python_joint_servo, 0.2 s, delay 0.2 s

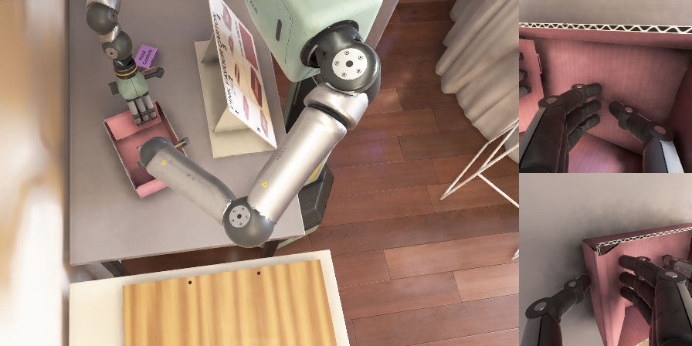R joints 60 49 -85 109 -61 -11 51, 433 -129 42, -1 37 -93, -2 93 37, 34, tips 0 -27 145, 23 25 147, 0 25 147, -23 26 147. L joints 70 31 -100 101 -52 -12 63, 457 16 24, 2 -37 -93, -2 93 -37, 8, tips 0 13 144, 23 -13 147, 0 -13 147, -23 -13 147. Torso joints 814. Base. Camera 534 605 1285, -24 -31 -92, -89 45 8
right.servo_j([1.055, 0.856, -1.482, 1.911, -1.072, -0.191, 0.889])
right.gripper.move(0.034)
right.move_thumb(0.000, -0.027, 0.145)
right.move_index(0.023, 0.025, 0.147)
right.move_middle(0.000, 0.025, 0.147)
right.move_ring(-0.023, 0.026, 0.147)
left.servo_j([1.221, 0.541, -1.743, 1.756, -0.900, -0.214, 1.108])
left.gripper.move(0.008)
left.move_thumb(0.000, 0.013, 0.144)
left.move_index(0.023, -0.013, 0.147)
left.move_middle(0.000, -0.013, 0.147)
left.move_ring(-0.023, -0.013, 0.147)
torso.move(0.814)
base.move(0.000, 0.000, 0.000)

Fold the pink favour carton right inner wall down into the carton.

right.servo_j([1.152, 0.650, -1.595, 1.850, -1.280, -0.347, 1.102])
right.gripper.move(0.029)
right.move_thumb(0.000, -0.022, 0.144)
right.move_index(0.023, 0.023, 0.147)
right.move_middle(0.000, 0.023, 0.146)
right.move_ring(-0.023, 0.022, 0.146)
left.servo_j([1.209, 0.540, -1.751, 1.744, -0.891, -0.217, 1.095])
left.gripper.move(0.028)
left.move_thumb(0.000, 0.032, 0.149)
left.move_ring(-0.023, -0.013, 0.146)
